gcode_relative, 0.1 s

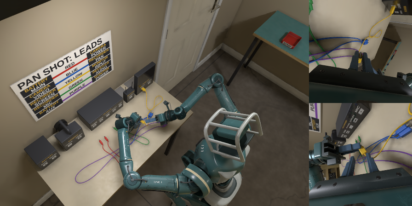R 475 95 118, 62 55 -56, -1 -71 -71, 34. L 525 125 97, -1 -71 -71, -1 -71 71, 12. Base. Camera 103 638 1316, 30 -46 -83, -74 -67 10

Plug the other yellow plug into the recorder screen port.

T1 G91 G1 X0.9 Y0.8 Z-0.8
T2 G91 G1 X0.0 Y0.0 Z0.0 A0.0 B0.0 C0.0 S0.1
